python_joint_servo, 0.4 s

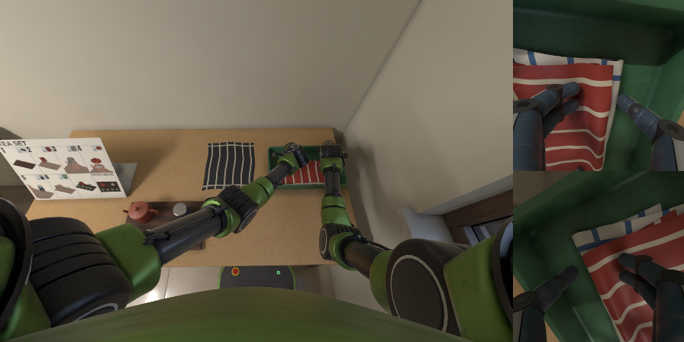R joints 7 13 76 -15 -42 -166, 634 -323 795, 11 -12 -99, -95 26 -14, 48, tips 0 -33 145, 12 32 146, -12 32 146. L joints -40 35 41 -42 -46 -117, 621 -143 793, 12 0 -99, 99 3 12, 46, tips 0 32 146, 12 -31 147, -12 -31 147. Torso joints 667. Base. Camera 100 0 1655, 48 1 -88, 2 -100 0
right.servo_j([0.120, 0.224, 1.325, -0.268, -0.732, -2.896])
right.gripper.move(0.048)
right.move_thumb(0.000, -0.033, 0.145)
right.move_index(0.012, 0.032, 0.146)
right.move_middle(-0.012, 0.032, 0.146)
left.servo_j([-0.691, 0.614, 0.721, -0.738, -0.798, -2.033])
left.gripper.move(0.046)
left.move_thumb(0.000, 0.032, 0.146)
left.move_index(0.012, -0.031, 0.147)
left.move_middle(-0.012, -0.031, 0.147)
torso.move(0.667)
base.move(0.000, 0.000, 0.000)

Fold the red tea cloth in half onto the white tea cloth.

right.servo_j([0.121, 0.222, 1.321, -0.268, -0.721, -2.894])
right.gripper.move(0.047)
right.move_thumb(0.000, -0.031, 0.145)
right.move_index(0.012, 0.030, 0.146)
right.move_middle(-0.012, 0.030, 0.146)
left.servo_j([-0.693, 0.617, 0.708, -0.752, -0.789, -2.019])
left.gripper.move(0.044)
left.move_thumb(0.000, 0.030, 0.146)
left.move_index(0.012, -0.029, 0.147)
left.move_middle(-0.012, -0.029, 0.147)
